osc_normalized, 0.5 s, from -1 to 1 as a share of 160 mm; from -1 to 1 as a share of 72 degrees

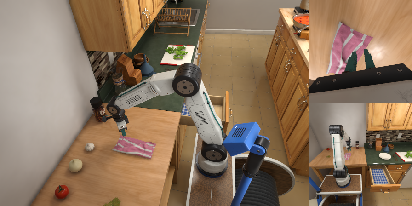R 767 -44 990, 0 0 -100, 58 -81 0, 22. Camera 305 666 1924, 24 -71 -66, -96 -26 -8

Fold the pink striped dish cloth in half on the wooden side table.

[0.099, 0.001, -0.003, 0.000, 0.004, 0.053, 0.60]
